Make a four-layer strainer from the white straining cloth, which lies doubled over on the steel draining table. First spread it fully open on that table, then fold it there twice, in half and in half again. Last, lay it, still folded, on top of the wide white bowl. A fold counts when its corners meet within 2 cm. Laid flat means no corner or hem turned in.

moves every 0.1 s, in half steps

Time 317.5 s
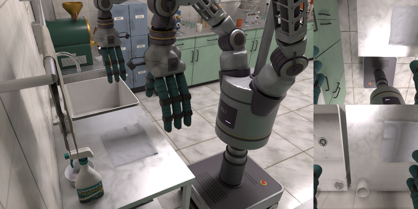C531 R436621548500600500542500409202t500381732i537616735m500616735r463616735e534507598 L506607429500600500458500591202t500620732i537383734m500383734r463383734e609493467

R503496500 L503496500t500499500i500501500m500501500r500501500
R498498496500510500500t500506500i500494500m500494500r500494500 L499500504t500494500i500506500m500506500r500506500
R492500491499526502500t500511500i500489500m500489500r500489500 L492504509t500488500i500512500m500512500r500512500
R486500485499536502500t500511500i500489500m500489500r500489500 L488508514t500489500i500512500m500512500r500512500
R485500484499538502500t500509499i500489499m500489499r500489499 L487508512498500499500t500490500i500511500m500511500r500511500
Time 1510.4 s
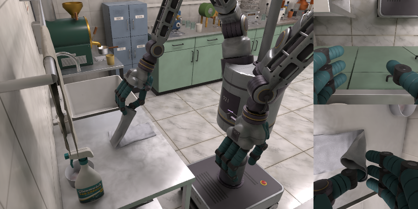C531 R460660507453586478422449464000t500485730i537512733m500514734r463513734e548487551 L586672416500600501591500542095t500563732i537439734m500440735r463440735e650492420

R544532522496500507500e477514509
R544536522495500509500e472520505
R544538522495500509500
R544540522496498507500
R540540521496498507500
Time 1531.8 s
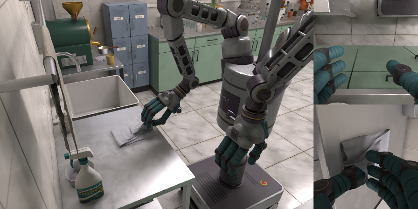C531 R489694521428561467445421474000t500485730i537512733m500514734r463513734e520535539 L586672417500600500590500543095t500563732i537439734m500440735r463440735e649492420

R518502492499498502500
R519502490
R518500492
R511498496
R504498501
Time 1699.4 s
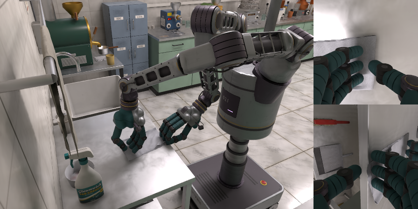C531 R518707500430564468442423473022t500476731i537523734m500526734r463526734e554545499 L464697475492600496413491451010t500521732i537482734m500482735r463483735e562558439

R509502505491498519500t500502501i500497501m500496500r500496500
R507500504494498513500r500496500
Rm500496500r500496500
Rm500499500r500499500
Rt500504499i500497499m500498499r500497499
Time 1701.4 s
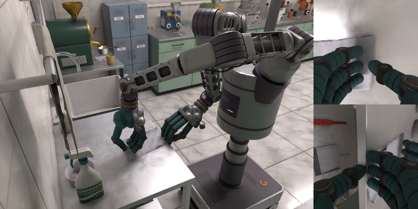C531 R519705500429562467444422473001t500486732i537513735m500515736r463515736e556548497 L464697475492600496413491451010t500521732i537482734m500482735r463483735e562558439

Rt500506500m500493499
Rm500497499
Rt500504498i500497499m500494498r500496499
Rt500506497i500495499m500492497r500493498
Ri500495499
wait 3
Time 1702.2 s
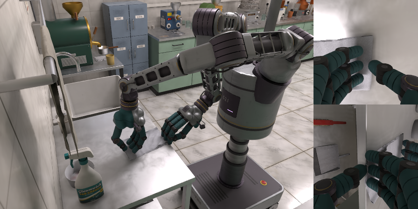C531 R519705500429562467444422473000t500488733i537511735m500516736r463514735e556547497 L464697475492600496413491451010t500521732i537482734m500482735r463483735e562558439

hold
hold
hold
hold
hold
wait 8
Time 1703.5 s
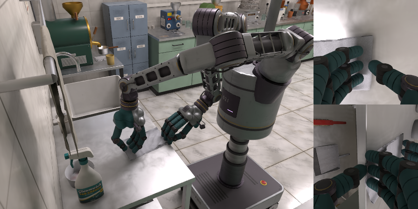C531 R519705500429562467444422473000t500488733i537511735m500516737r463514735e556547497 L464697475492600496413491451010t500521732i537482734m500482735r463483735e562558439

R502498501501500496500
R502494501504500493500
R499490502504502493500
R499488502502502491500
R499488502504500490500
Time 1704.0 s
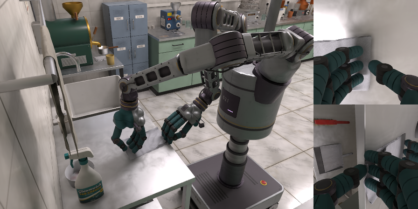C531 R519704500432567469440426471000t500488733i537509734m500516736r463509734e555541500 L464697475492600496413491451010t500521732i537482734m500482735r463483735e562558439

R497486500505500488500
R497486500505500488500
R496486499505500488500
R496488499505500488500t500506497m500491497
R497488497506500487500t500507497i500499500
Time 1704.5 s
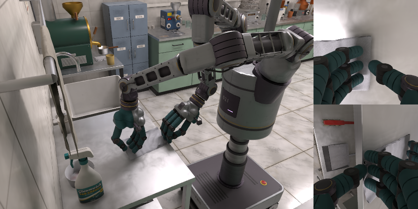C531 R518702499440575472432434468000t500488732i537509734m500516737r463508734e552529506 L464697475492600496413491451010t500521732i537482734m500482735r463483735e562558439

R496488499507500485500r500499500
R494486498509500484500
R494486498509500481500
R497486497509500481500t500507497m500490497
R494486498509500481500
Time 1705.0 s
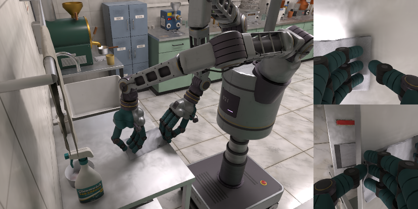C531 R517700498452585478423447463000t500489732i537508734m500517737r463507734e551516515 L464697475492600496413491451010t500521732i537482734m500482735r463483735e562558439

R494486498509500481500
R496490499506502487500i500499499
hold
hold
hold
hold
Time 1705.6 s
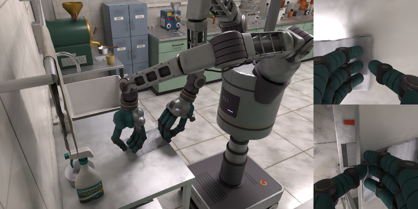C531 R516699498458589481419455462000t500489732i537507733m500516737r463507734e551510519 L464697475492600496413491451010t500521732i537482734m500482735r463483735e562558439

Rm500490496
hold
hold
hold
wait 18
L507500492
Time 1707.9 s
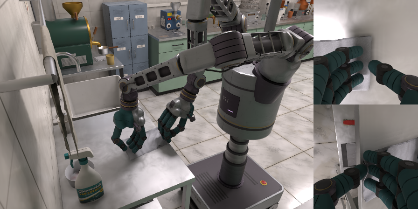C531 R516699498458589481419454462000t500489732i537507733m500517737r463507734e551510519 L464697475492600496413491451010t500521732i537482734m500482735r463483735e562558439

L510504485
L513506482e506518487
R502496501 L512504486
L508504494
R502494501500500497500 L504504498
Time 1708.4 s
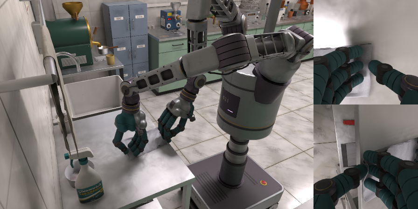C531 R516699498458589481419455462000t500489732i537507733m500517737r463507734e551510519 L466699471492600496413491451010t500521732i537482734m500482735r463483735e564559436

R499494502502500494500 L503508500
R496492499505500491500 L502508501
R494492498505500488500 L502506501
R493490496506500487500 L502502501r500499500
R494490498507500485500
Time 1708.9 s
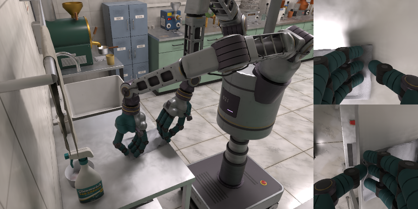C531 R515698497467593485415464460000t500489732i537507733m500517737r463507734e552506522 L466701471492600496413491451009t500521732i537482734m500483734r463483734e564560436

R492490493509500484500 L502502501m500499500
R491492492510500479500
R488494492510500479500
R488494492510500479500 Li500500501m500499501
R490496494509500481500 Lr500498501
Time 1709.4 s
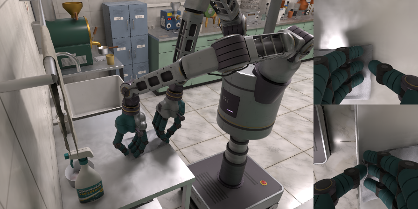C531 R513697495486599494411484458000t500489732i537507733m500517737r463507734e557505519 L466701471492600496413491451010t500521732i537483734m500483734r463483734e564561436

R491496495506500487500
R494498498505500491500
R497502500502500494500 Li500499500m500498501
R498506499501500496500
R499504502501500498500
